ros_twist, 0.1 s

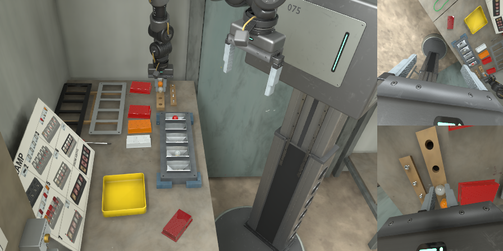R 28 -666 39, 0 0 -100, 76 -66 0, 24. L 314 -40 541, 0 0 -100, 0 -100 0, 110. Base. Camera 890 315 967, -55 -51 -66, -71 70 6

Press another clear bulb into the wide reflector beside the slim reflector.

right_twist: {linear: {x: 0.005, y: 0.006, z: 0.067}, angular: {x: 0.00, y: 0.00, z: 0.00}}
right_gripper: {position: 0.017}
left_twist: {linear: {x: 0.000, y: 0.000, z: 0.000}, angular: {x: 0.00, y: 0.00, z: 0.00}}
left_gripper: {position: 0.110}
cmd_vel: {linear: {x: 0.000, y: 0.000}, angular: {z: 0.00}}
